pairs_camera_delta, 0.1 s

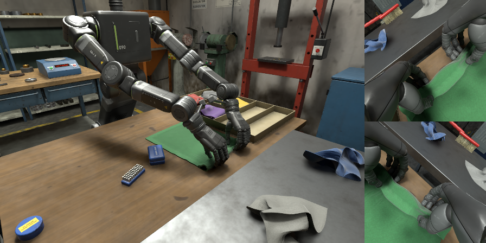R 121 133 792, 8 83 56, 86 22 -45, 23, tips 16 30 123, 21 67 124, 4 69 124, -13 67 122, -28 69 110. L 204 96 870, -14 93 35, -52 -37 77, 29, tips 16 -26 123, 21 -70 125, 4 -71 125, -13 -69 121, -28 -71 109. Base. Camera 1272, -2 -91 -42

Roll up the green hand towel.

R: position x=+0 y=+1 z=+0 rotation rx=-0.1 ry=+0.0 rz=-0.1 grip=-10 thumb thumb_x=+0 thumb_y=+8 thumb_z=-1 index index_x=+0 index_y=-5 index_z=+0 middle middle_x=+0 middle_y=-3 middle_z=+0 ring ring_x=+0 ring_y=-2 ring_z=+0 little little_x=+0 little_y=-2 little_z=+0 | L: position x=+0 y=+1 z=+0 rotation rx=-0.1 ry=+0.1 rz=-0.1 grip=-18 thumb thumb_x=+0 thumb_y=-14 thumb_z=-3 index index_x=+0 index_y=+7 index_z=-1 middle middle_x=+0 middle_y=+5 middle_z=-1 ring ring_x=+0 ring_y=+3 ring_z=+0 little little_x=+1 little_y=+3 little_z=+0
